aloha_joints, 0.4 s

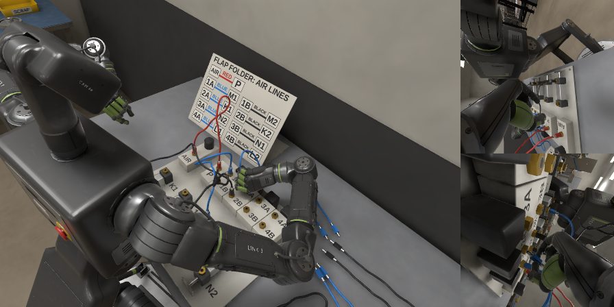R joints 43 42 -44 81 123 -96 -166, 425 -132 79, 17 88 -43, -98 16 -7, 3, tips 19 33 107, 19 57 108, 6 45 62, -10 44 56, -22 42 51. L joints 90 87 -83 122 -38 82 52, 292 237 211, 31 -53 -79, 86 50 0, 13, tips 15 -27 124, 15 -67 125, 6 -44 74, -10 -41 66, -21 -39 60. Torso joints 417. Base. Camera -120 -462 826, 58 40 -71, 61 -79 6
[1.563, 1.513, -1.450, 2.133, -0.657, 1.431, 0.900, 0.13, 0.015, -0.027, 0.124, 0.015, -0.067, 0.125, 0.006, -0.044, 0.074, -0.010, -0.041, 0.066, -0.021, -0.039, 0.060, 0.758, 0.731, -0.775, 1.417, 2.152, -1.678, -2.892, 0.03, 0.019, 0.033, 0.107, 0.019, 0.057, 0.108, 0.006, 0.045, 0.062, -0.010, 0.044, 0.056, -0.022, 0.042, 0.051, 0.417, 0.000, 0.000, 0.000]

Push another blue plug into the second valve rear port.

[1.562, 1.511, -1.451, 2.131, -0.657, 1.431, 0.900, 0.13, 0.014, -0.027, 0.124, 0.015, -0.066, 0.125, 0.006, -0.044, 0.074, -0.010, -0.041, 0.066, -0.021, -0.039, 0.060, 0.755, 0.726, -0.776, 1.407, 2.146, -1.680, -2.901, 0.00, 0.019, 0.042, 0.103, 0.020, 0.048, 0.102, 0.006, 0.045, 0.063, -0.011, 0.043, 0.056, -0.022, 0.042, 0.051, 0.417, 0.000, 0.000, 0.000]
